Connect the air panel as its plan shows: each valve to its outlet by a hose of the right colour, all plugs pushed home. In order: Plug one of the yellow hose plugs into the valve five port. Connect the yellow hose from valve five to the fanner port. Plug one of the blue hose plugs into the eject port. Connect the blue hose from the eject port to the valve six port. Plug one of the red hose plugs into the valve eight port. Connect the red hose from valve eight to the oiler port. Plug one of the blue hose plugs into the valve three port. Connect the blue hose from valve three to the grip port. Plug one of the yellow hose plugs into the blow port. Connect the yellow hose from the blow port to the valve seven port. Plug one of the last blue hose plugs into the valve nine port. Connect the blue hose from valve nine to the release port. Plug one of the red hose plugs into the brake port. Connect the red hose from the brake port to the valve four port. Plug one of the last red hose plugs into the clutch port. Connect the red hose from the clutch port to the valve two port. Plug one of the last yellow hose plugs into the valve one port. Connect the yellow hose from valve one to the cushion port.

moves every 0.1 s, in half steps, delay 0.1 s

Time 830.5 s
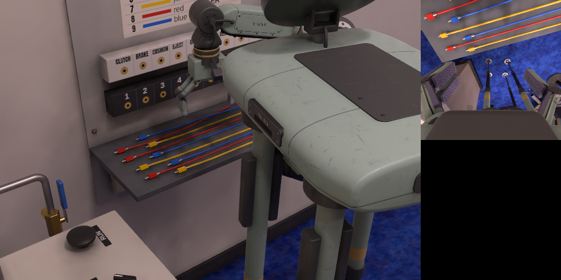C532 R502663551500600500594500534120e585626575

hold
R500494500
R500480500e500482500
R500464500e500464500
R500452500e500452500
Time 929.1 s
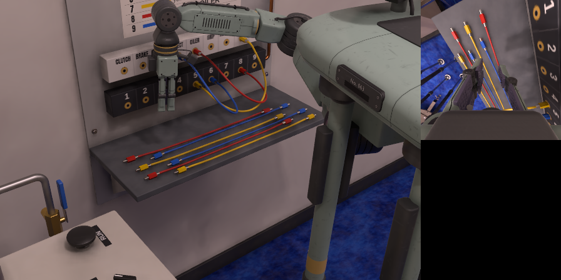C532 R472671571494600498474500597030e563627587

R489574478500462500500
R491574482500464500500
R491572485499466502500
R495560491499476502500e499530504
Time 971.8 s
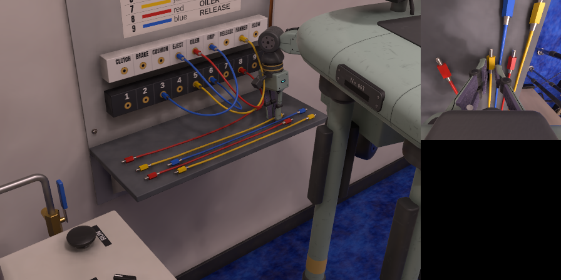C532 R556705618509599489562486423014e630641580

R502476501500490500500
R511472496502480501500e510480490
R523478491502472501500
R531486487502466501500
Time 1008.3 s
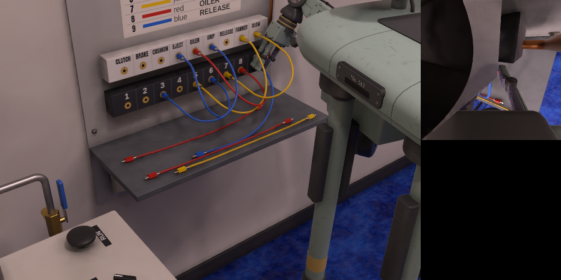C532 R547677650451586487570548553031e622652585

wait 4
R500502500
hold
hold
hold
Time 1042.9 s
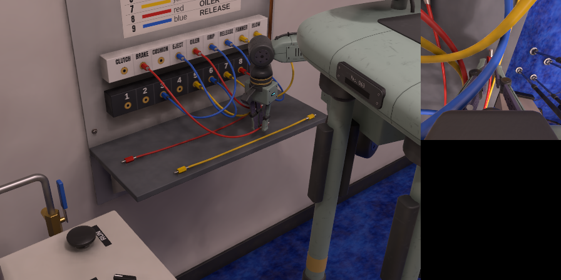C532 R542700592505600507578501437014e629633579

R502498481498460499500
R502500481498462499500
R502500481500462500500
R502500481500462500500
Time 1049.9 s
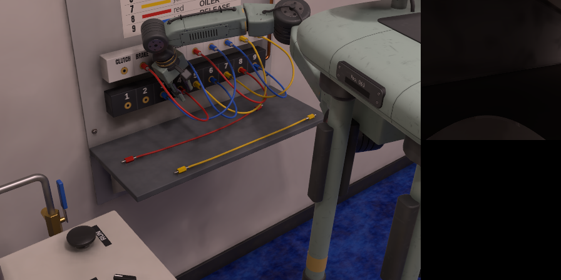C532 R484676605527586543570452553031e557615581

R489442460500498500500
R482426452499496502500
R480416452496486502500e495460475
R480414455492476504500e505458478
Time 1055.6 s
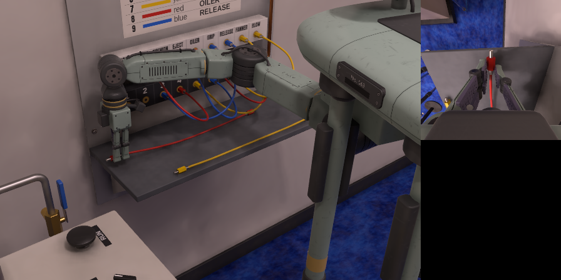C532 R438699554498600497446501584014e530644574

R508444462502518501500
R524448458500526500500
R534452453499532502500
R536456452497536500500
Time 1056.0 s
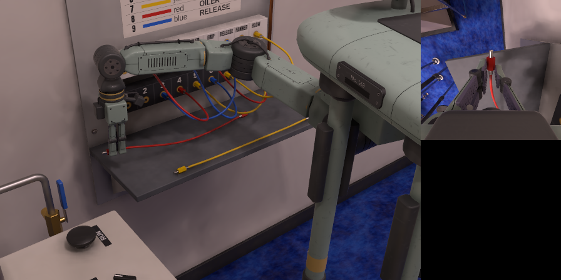C532 R440688546496600499460500591014e528637572

R539458449498538499500e515470504
R538456451498538499500e514464501
R539454452500538500500e516462500
R540452455500538500500e516464500
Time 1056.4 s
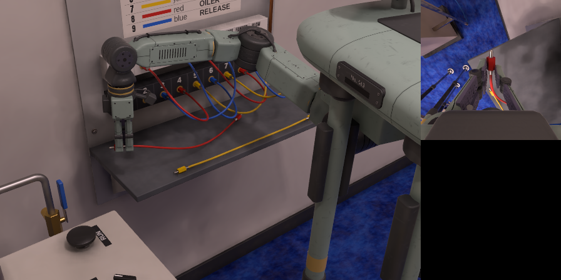C532 R448679536495600499485500599014e532631574

R542450462498538499500e518462500
R541446472497538500500
R538442495498538499500
R533438519500538500500
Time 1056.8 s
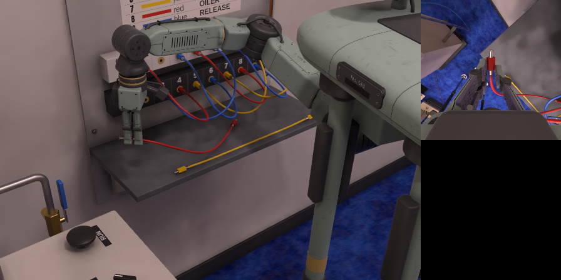C532 R457669529494600500513500599014e536623574

R523444545498538499500
R512454561498536499500e532472505
R502462574500538497500
R497464580501538498500
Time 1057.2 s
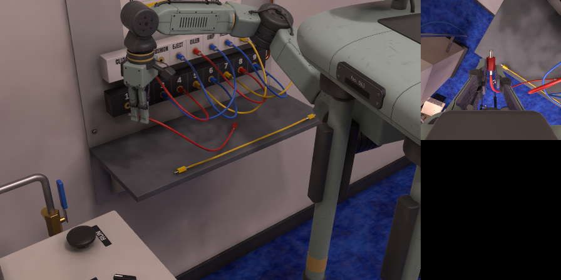C532 R461658539495600501539501592014e543617575

R493472582500538500500
R489474584502538501500e511486499
R485478581503538500500e504486495
R481480580501538498500e494490492
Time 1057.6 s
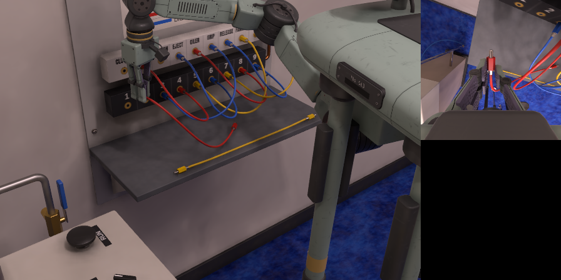C532 R459652556496600502563501578014e546614576

R475486578500536500500e483496489
R469492573502532501500e476500485
R470496558502522501500
R475498537502510501500
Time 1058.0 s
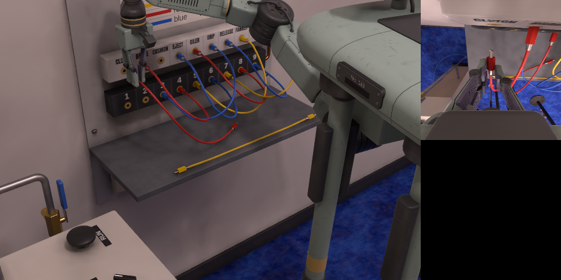C532 R454649572497600503580500560014e543613573

R486500520
hold
hold
hold
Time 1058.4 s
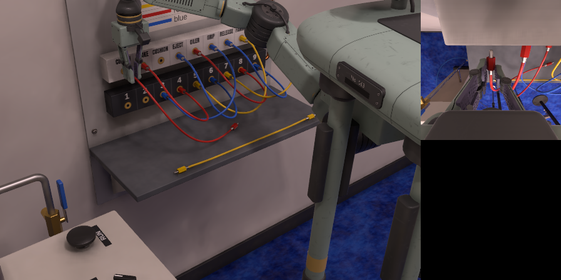C532 R452649575497600504581500558014e540614572

R493500505
R491500511
R490500512
R492500509
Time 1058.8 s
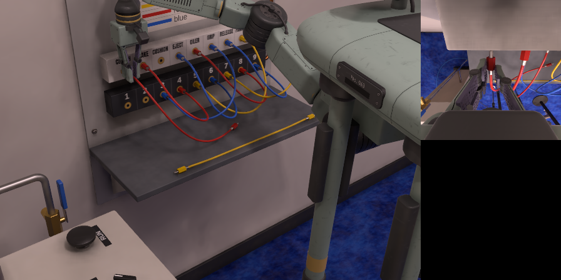C532 R450649577497600503581501558014e539614571

R494500508501500498500
R495500509
R494500508
R492500509
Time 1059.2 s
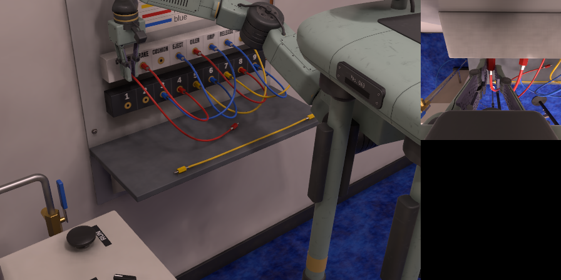C532 R449649578498600504581500558014e537615570

R491500511
R490500512
R490500512
R490500515
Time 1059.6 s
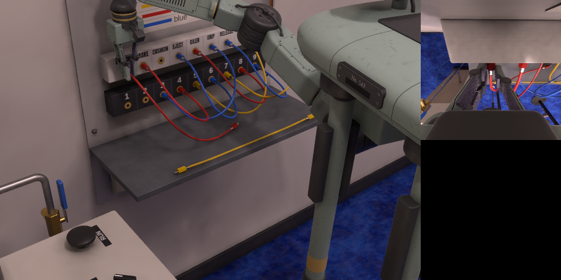C532 R448649579499600503581499558014e535615569

R490500515
R489500517
hold
hold
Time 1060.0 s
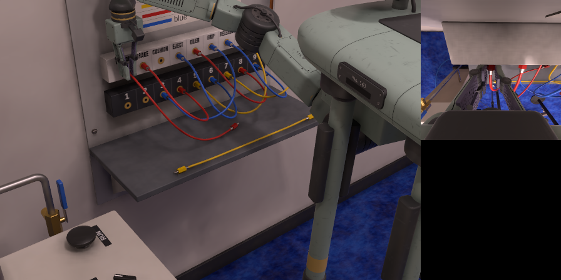C532 R448649580499600502581499558014e533616568

hold
hold
R496500505502500501516
R498500499
R501500496
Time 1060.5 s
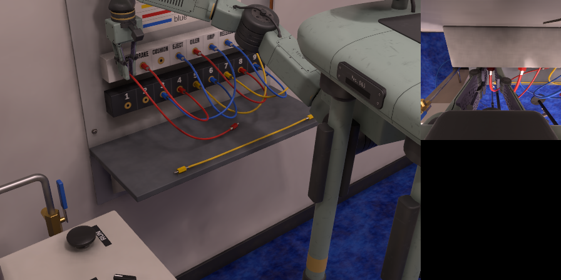C532 R447649581499600503581499558016e533615568

hold
R500498500500500500500
hold
hold
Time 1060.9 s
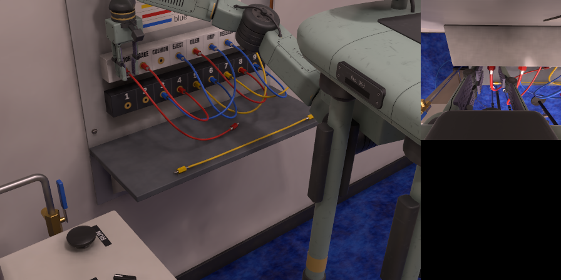C532 R447648580498600503581499558031e534615568

hold
R505484494
R510468488500502500500e509478495
R526458475500508500500e527472502
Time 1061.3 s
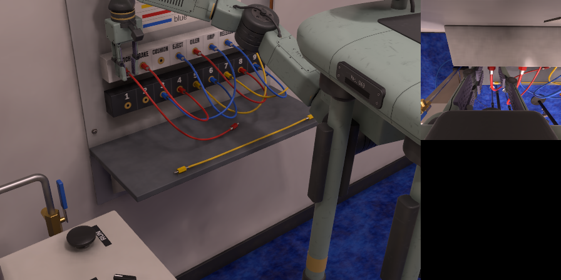C532 R448648580499600503581499558030e534615568

R546462463499514502500e549470516
R568474458499522502500e573474531
R587488457497530500500e589476537
R595504459497532500500e595486539
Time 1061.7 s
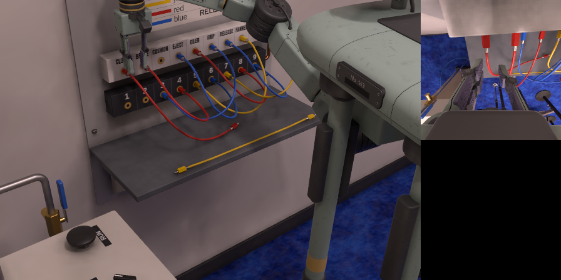C532 R457640573498600503586500550031e543609571

R600512463497534500500e591508543
R599520467494534501500e588518541
R601530471494534501500e594514533
R597538476497534500500
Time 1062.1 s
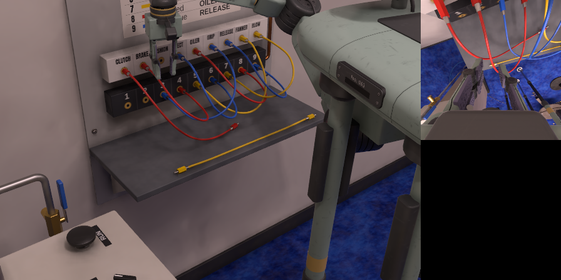C532 R476642565497600503596502529030e563609580

R593544478497534500500
R592554482497534500500
R590560488496536502500
R584564492496534502500e591518502
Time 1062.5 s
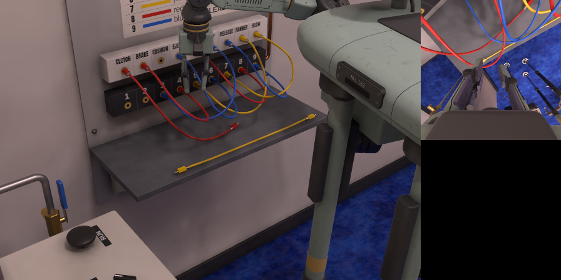C532 R496651560496600503600504505030e583611584

R580570493497534500500e582538507
R575574500497534500500e574560514
R571578504499534502500
R566582510499534502500
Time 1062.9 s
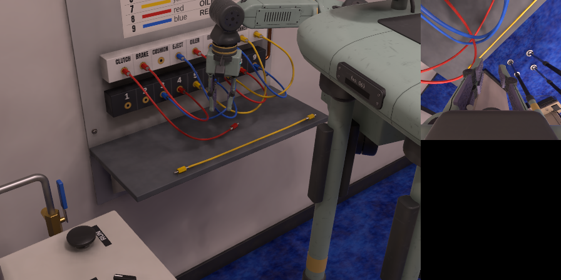C532 R513665559495600502598505480031e601619585

R561586511499534502500
R548584514499530502500
R537582515499528502500
R520564511500518500500
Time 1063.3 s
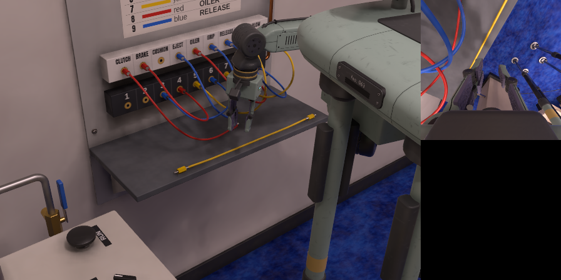C532 R525683562494600503590507458031e616628584

R509546505500510500500
R502520501
R500506500
hold
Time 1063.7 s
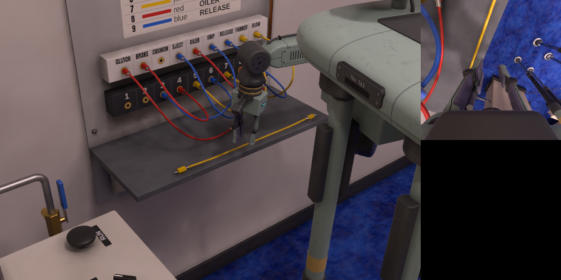C532 R528693563494600503586507449031e619632584

hold
R499502514503502505470
R496504530508506512500e524504489
R492508551513508519500e538514485
R488512565517510524500e545526483
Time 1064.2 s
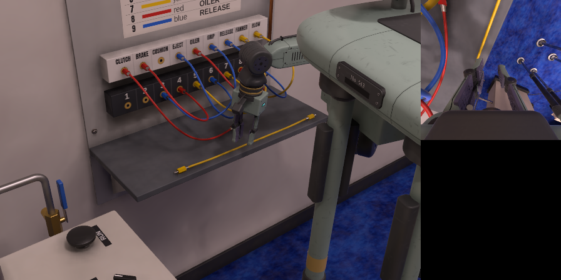C532 R528694566490599506585511448025e622633583

R486514574518512528500e552538481
R482512576520512529500e546538481
R473512574520506529500e535542485
R466510573520502529500e524542489
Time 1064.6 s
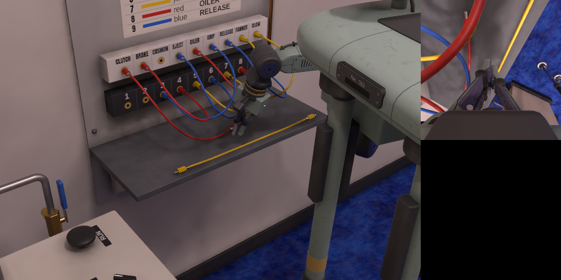C532 R525696580473594520576533445000e631640580

R464510566520502526500
R465510559520502526500
R468516546516500521500
R474520535513500516500
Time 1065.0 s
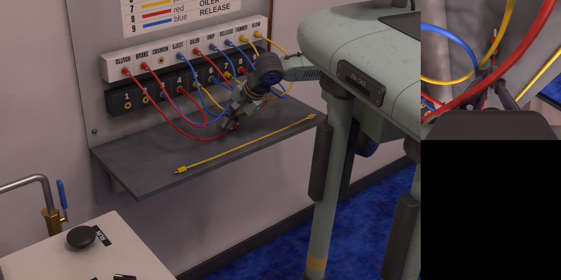C532 R518699594457584532567554449000e634649578

R481524520510500510500e500528500
R486524511508500509500
R497518503503498505500
R509508495498498499500
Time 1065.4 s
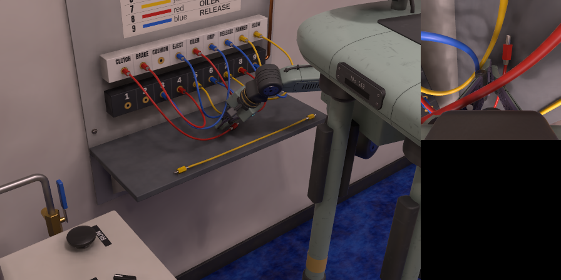C532 R513704599449577538562563454000e635656578

R519504487495500493500
R522500482494500492500
R525500482492500491500
R528500482492500488500
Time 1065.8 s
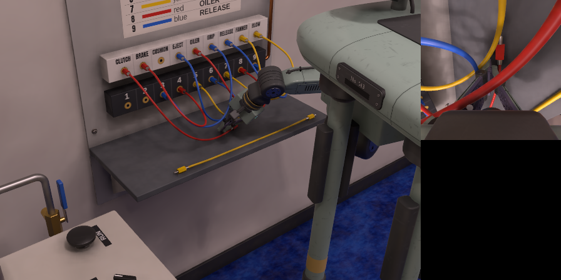C532 R516705597451579536564561453000e637656576

R528500479490500487500
R526500480490500487500e498468499
R525500482490500487500
R524500483492500488500
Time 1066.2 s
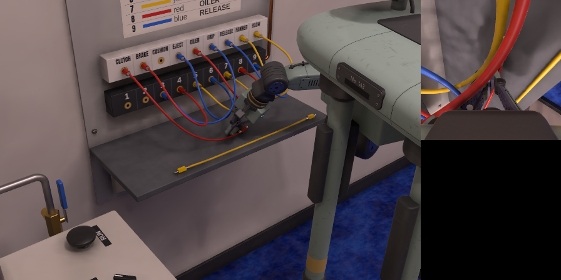C532 R522705593458585531569552449000e638651576

R520498488492500488500
R516492493490502490500
R511482499490504490500
R511474506489506486500
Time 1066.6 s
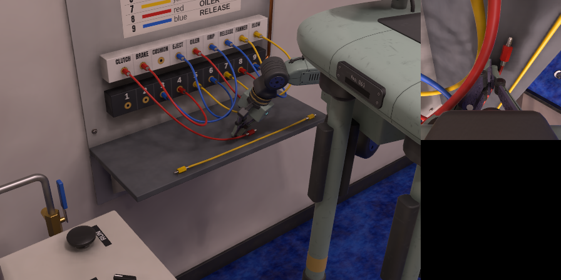C532 R526704590465590526572543446000e638647576

R512478510487510481500
R515484513486512479500
R518492512486516473500
R521498515484516472500e454456519
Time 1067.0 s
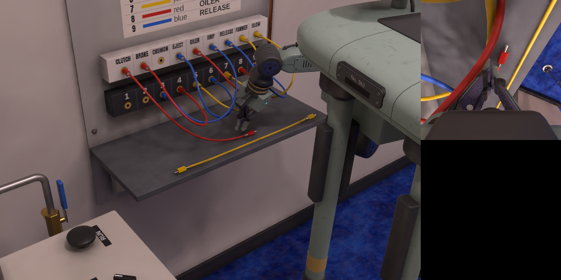C532 R529700592478596520573529438000e633640578

R523502516483518470500e454464519
R521502515484516472500
R517500511488512477500
R512500507491508485500
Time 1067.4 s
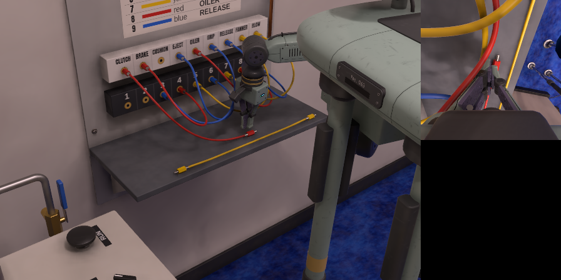C532 R533700595500600510569507428000e624633582

hold
R502500501500502497500
hold
hold
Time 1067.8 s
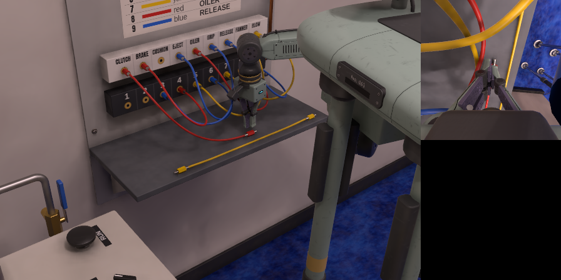C532 R535699596507600506566500425000e621632583

hold
hold
R497502495500504500519
R492502488499508502500
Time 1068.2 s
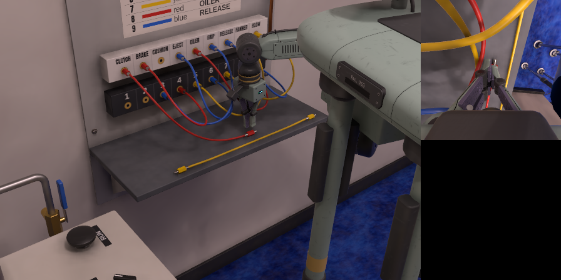C532 R535699596507600506566500425000e621632583

R484500482499512502500
R481500479500516500500
R482500480500514500500
R487502484500510500500
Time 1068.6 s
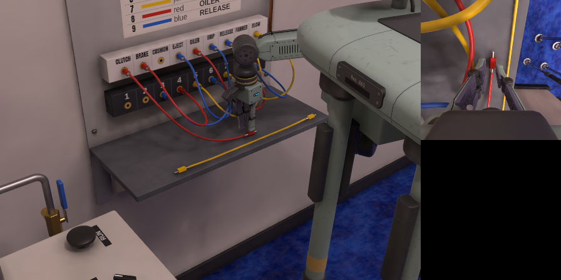C532 R532700592507600505558500419019e618632584

R495510493500506500500
R500520497
R502522501
R502520501
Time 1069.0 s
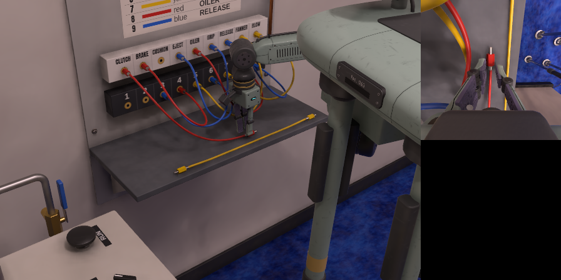C532 R531702591507600505555500417019e617633585

R502518501
R502516501e500502500
hold
hold
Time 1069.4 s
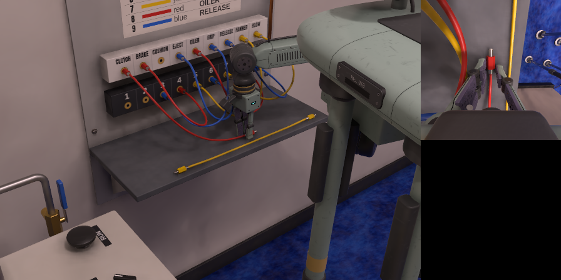C532 R531705591507600505555500417019e617634585

hold
R500504500500500500481
hold
hold
hold
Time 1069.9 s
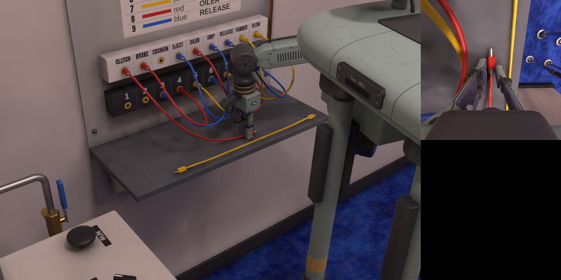C532 R531705591506600505555501417016e617634585

R501502498
hold
hold
hold
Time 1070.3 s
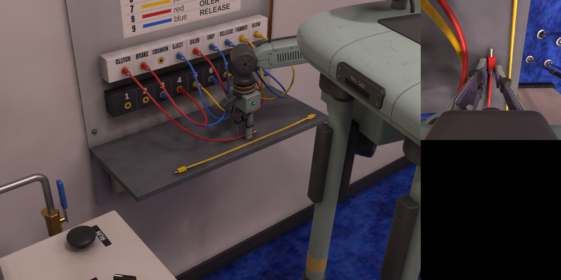C532 R531705591506600505555501417014e617634585

R501492498498494499500
R500484497498488499500
R498482499500478500500
R498486499500470500500
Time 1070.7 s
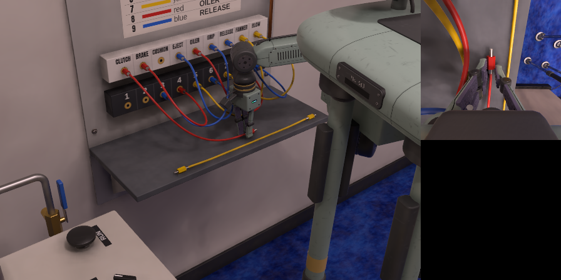C532 R531703591506600505560500420014e617634585

R501490498500464500500
R501490498498462499500e504498498
R501490496500460500500e505494497
R501492493501462498500
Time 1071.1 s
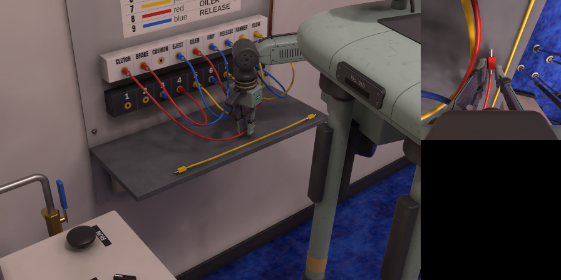C532 R531701590505600506579500438014e618634585

R503494490501460498500
R505496491500460500500
R506496489500460500500
R504496488500460500500
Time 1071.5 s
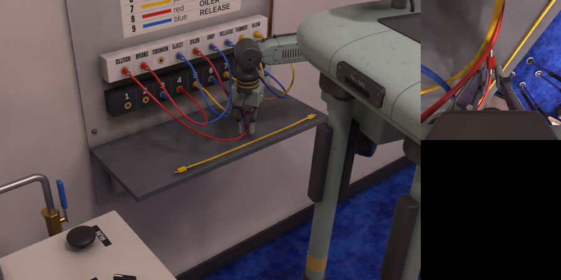C532 R532700588503600508593500463014e620634584

R504498488498460499500
R504500488498460499500e511502496
R504498488500462500500e512500495
R504496488500460500500e512502495
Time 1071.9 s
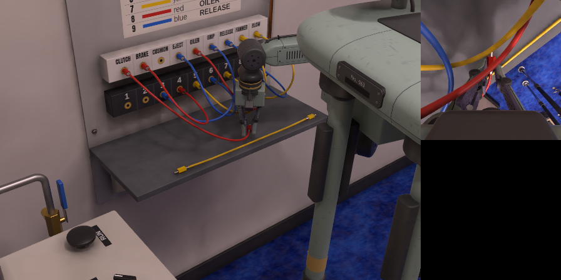C532 R533700586501600508600500492014e622635583

R503496487500460500500e511506496
R503494484500460500500e511506496
R502492481500462500500e508504496
R503488474498464499500e508498496
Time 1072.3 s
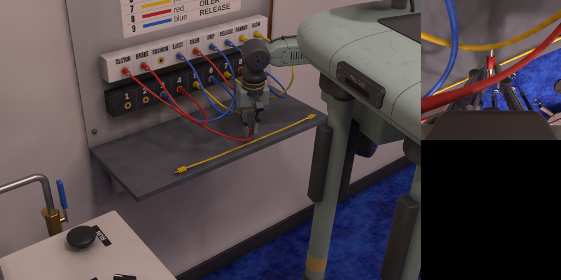C532 R533698583498600508598500520014e625636582

R500476453498472499500
R497464428498480499500
R488458407498488499500
R477460401498492499500
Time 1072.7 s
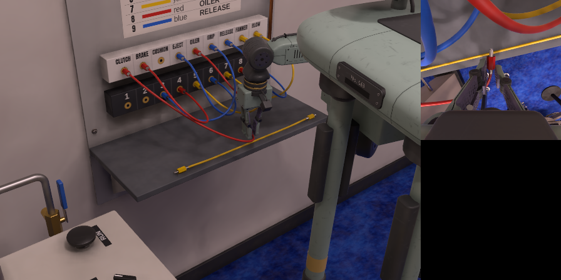C532 R533693572497600507593500538014e625634582

R457466401497494500500e424460520
R440470409497494500500
R424470420497494500500
R415468430497494500500
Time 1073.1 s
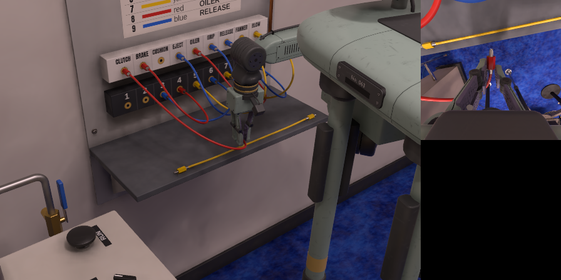C532 R524685552497600507591500542014e610626586

R409460441497492500500
R410450455497492500500e386482500
R422434478497494500500e408500499
R437418498499494502500
